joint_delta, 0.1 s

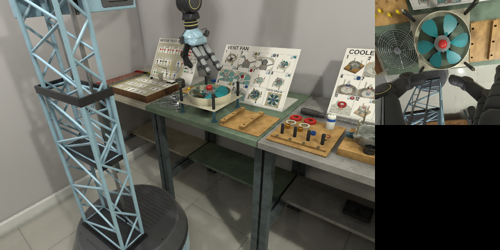R joints 32 51 -3 139 164 13 -94, 389 -216 1028, 5 0 -100, -24 -97 -1, 46, tips 0 -36 158, 30 125 157, 0 33 160, -30 125 156. Torso joints 847. Camera -541 -923 1322, 68 58 -45, 61 -79 -8

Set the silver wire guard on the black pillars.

R435502495492504466684500t500500500i500500500m500500500r500500500
